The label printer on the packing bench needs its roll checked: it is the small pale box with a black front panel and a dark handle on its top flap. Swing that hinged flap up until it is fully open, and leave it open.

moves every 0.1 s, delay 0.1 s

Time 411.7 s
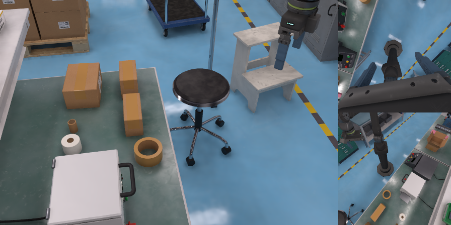C543 R575624431500600500558500581110

hold
R499501499
R498502499
R495504497499501501500
R492506496498502503500
R489509494498502503500
R486511492498503504500
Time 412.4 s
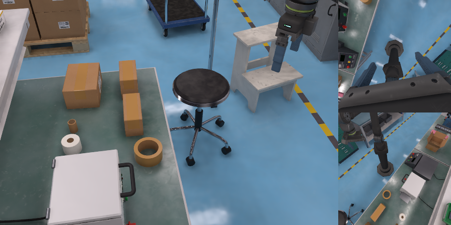C543 R573626429498600498560503580110

R482513491497504505500
R481515490497504505500
R478517489497504506500
R476519486496504507460
R474521486495505507460
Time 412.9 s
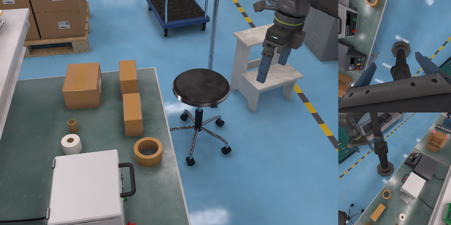C543 R562634424488599494564512576110

R472523485495506507460
R470524484495506508500
R468524483495506509500
R466525483495506509460
R466526482495507509474
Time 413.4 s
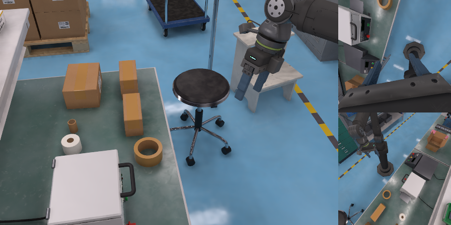C543 R547646416474596487569528567060

R465527482494507510500
R465526481494507510500
R464527482494507510500
R465526482495507510500
R465526484494507511500
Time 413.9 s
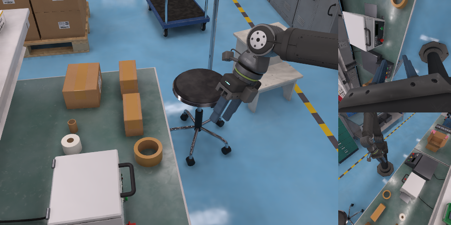C543 R529660406457588482571546554044

R465525484494507511500
R465525485494507510500
R466523485494507510500
R468522487494507510500
R470520488495507510500
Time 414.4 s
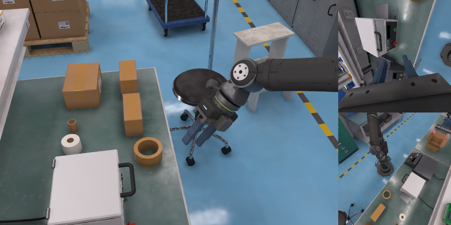C543 R510673398440577479567563539044

R472518489495507510500
R474516490495507509500
R475515491495506509500
R477512493495506509500
R480510494495506508500
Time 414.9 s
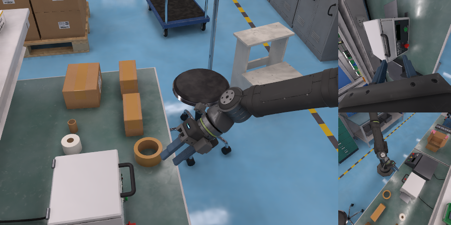C543 R496682392426564481559577525044

R483510495496505507500
R485509496496504507500
R486507497496504506500
R488505498497504506500
R490504498498504505500
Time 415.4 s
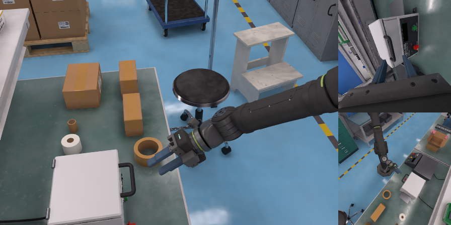C543 R488687390417553483552585513044

R492503498498503504500
R494502499498502503500
R497502500498502502500
R498502500499502502500
hold
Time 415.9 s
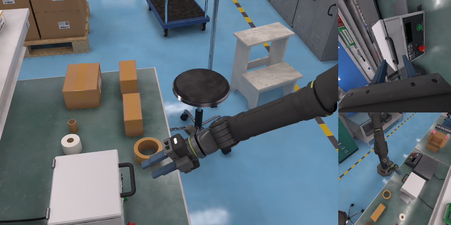C543 R485688389413548485547588508044

R499500500
hold
hold
hold
R497501499
R494503499
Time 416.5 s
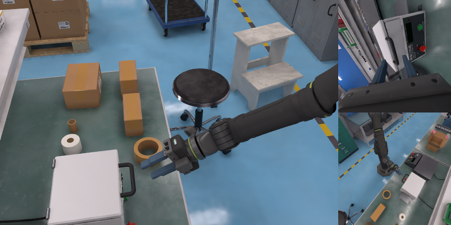C543 R484688389413547486546588508044

R490505498
R488506498
R486507498
R486507498
R485507497
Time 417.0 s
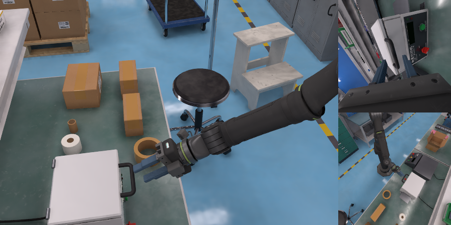C543 R477691388413547486546588508044

R486507497
R488506498
R490505499
R493504499
R495502499
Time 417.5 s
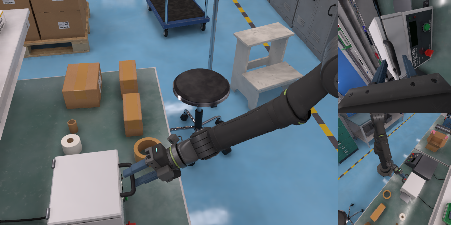C543 R471694387413547486546588508044

R497501499
hold
hold
R500500500499500500494
hold
hold
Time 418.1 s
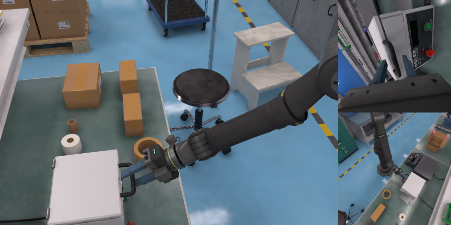C543 R471695387413547485546588507044

R500500500500500500494
hold
R500500500500500500494
hold
R500500500501500500494
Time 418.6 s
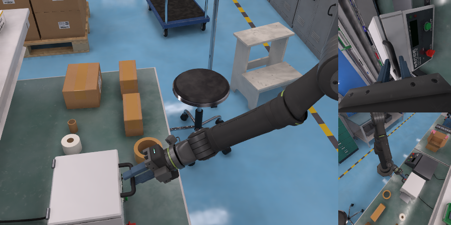C543 R471695387413547485546588507026

hold
R500500500500500500494
hold
R499499500500500500495
hold
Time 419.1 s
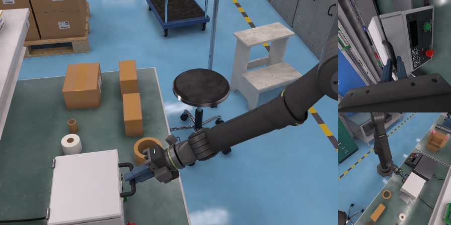C543 R471695387413547486547588508012

R499499500500500500497
hold
R499499500499500500496
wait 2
R500497500
R500495500
R500493500500500501500
R500491500
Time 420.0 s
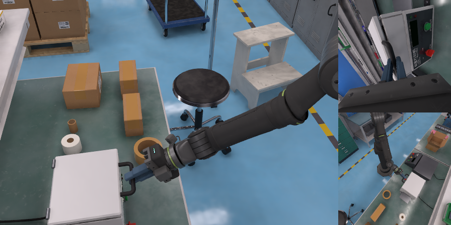C543 R471694387413548485547588508012

R500488500
R499486500
R499484500
R498483500
R497481500
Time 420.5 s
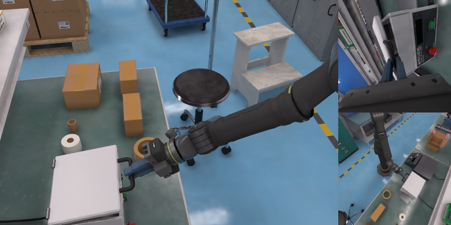C543 R471687387413547485547588508012

R497481499
R496482499
R495482499
R495483499
R494482499
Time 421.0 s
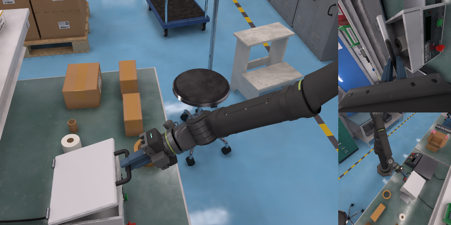C543 R469678387413547485547588508012

R493482499
R493482499
R492483499
R492484499
R491484499
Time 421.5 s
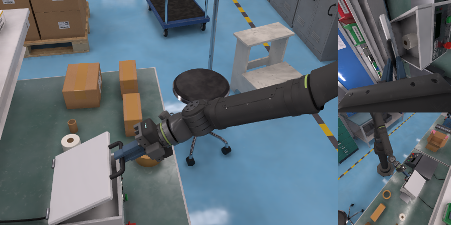C543 R466670386413547485547588508012

R490484499
R490484499
R490484498
R490485498
R489485498
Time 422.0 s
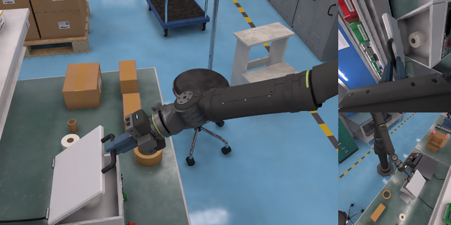C543 R461662385413547485547588508012

R490487499
R491488499
R495493499
hold
R500499500
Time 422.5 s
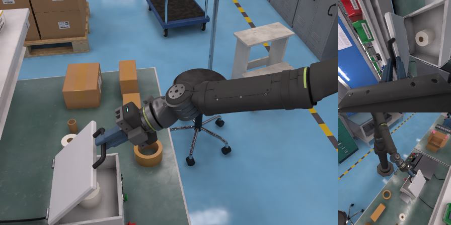C543 R457656385413547486547588507012

hold
R499498500
R496495499
R493492499
R490489498
R487488498
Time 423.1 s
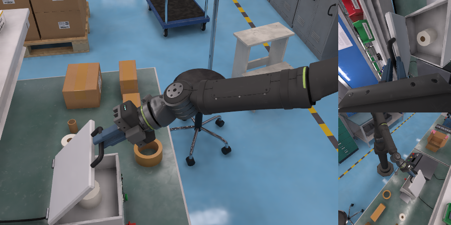C543 R455654384413547486547588507012

R486488497
R486488497
R485488497
R485489497
R485490497
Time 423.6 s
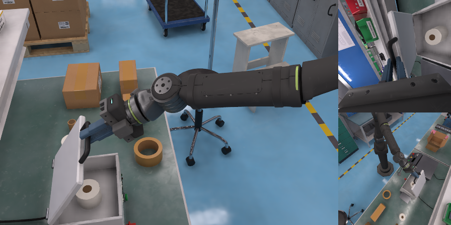C543 R448649383413547486547588507012

R485490497
R485490497
R484490497
R484492497
R484492497
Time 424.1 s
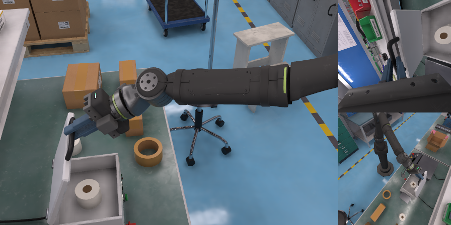C543 R441644382413547486547588507012

R485493497
R484493497
R486495498
R488496498
R490496498
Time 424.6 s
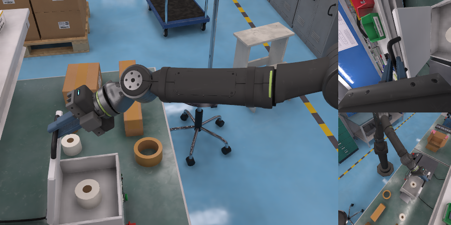C543 R432641381413547486547588507012

R491497498
R495498499
hold
hold
R499499500
R497499499
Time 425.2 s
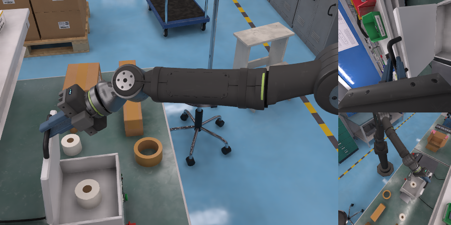C543 R429640380413547486547588507012

R495498499
R495498499
R495498499
R494498499
R494498499
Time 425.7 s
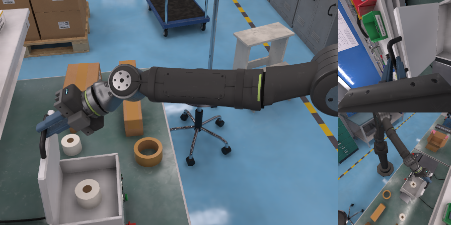C543 R427640380413547486547588507012

R494498499
R495498499
R495498499
R495498499
R494498499
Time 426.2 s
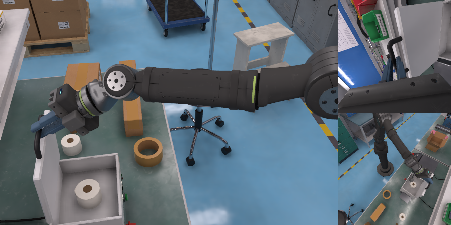C543 R424639379413547486547588507012

R494498499
R494498499
R494498499
R494498499
R495497499
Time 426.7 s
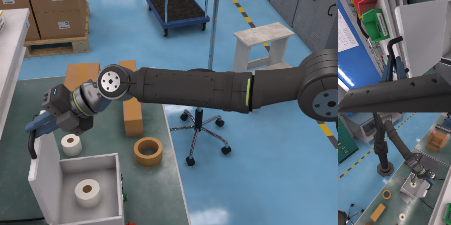C543 R422639379413547486547588507012

R495497499
R495497499
R495498499
R501499500500500500500
R502498500
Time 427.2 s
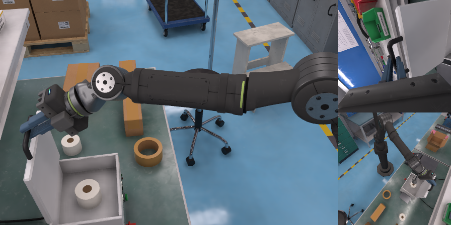C543 R419639378413548486547588507012

hold
hold
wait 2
R501498500500499501500
R499499500
R498500500
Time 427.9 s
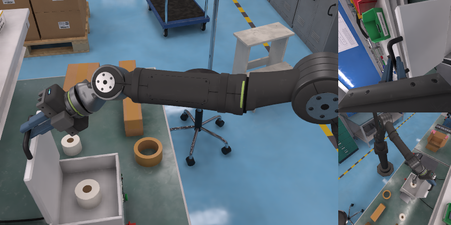C543 R420639379413548486547588507012

hold
R499500500
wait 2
R498500500
R496500500
R495500499
R500500500
hold
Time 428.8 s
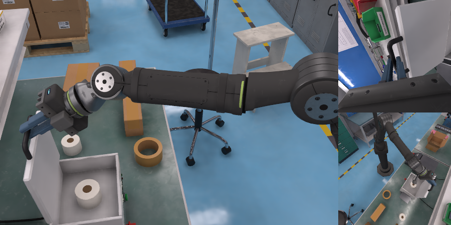C543 R419639378414548485547588507012

hold
hold
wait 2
R500501500501500501516
hold
hold
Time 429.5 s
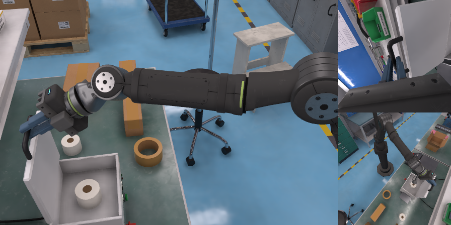C543 R419639378413547486546588507012

hold
hold
hold
hold
R502499500
R505498501
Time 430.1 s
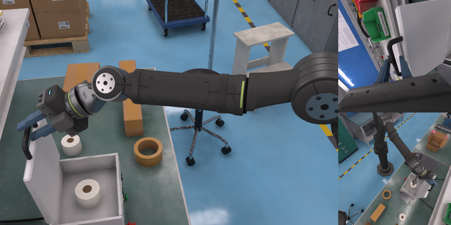C543 R419639378413547486546588508028

R509495502
R512493502
R516490502
R519489503
R523487504
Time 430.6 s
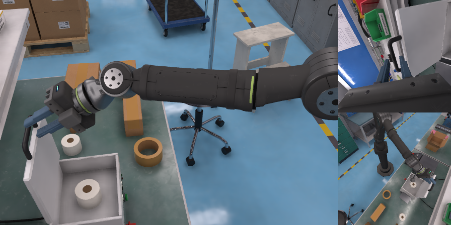C543 R424636379413547486546588508028

R526486505500500500540
R529484505500500500540
R528485504500500499540
R526486503500500499540
R523488504500500500540
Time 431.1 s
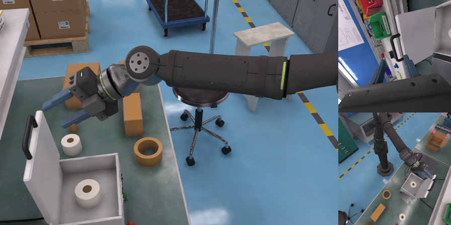C543 R439628382413547486546588508072

R518491504500500500530
R513493503
R509496501
R506496501
hold
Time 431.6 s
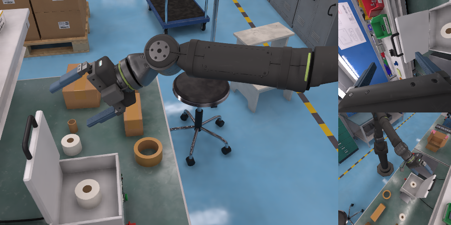C543 R447624383413547486546588508110

hold
hold
hold
hold
hold
